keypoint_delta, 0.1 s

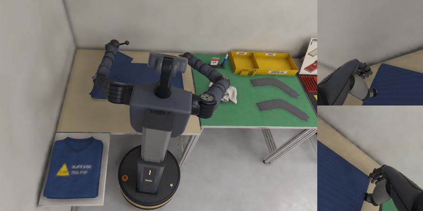R 272 1264 1258, 0 100 3, -3 -3 100, 35, tips 15 21 125, 21 72 125, 4 72 126, -13 73 122, -28 75 109. L -252 1274 1362, -3 100 7, 40 8 -91, 40, tips 15 -20 124, 21 -74 125, 4 -74 125, -13 -75 122, -28 -77 109. Base. Camera 1338, 7 82 56, 100 -9 0

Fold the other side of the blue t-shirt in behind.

R503509528500501497500500506t500501500i500500500m500499500r500500500l500500500 L499508515508499494495500498t500500500i500500500m500500500r500501500l500500500 B500500500
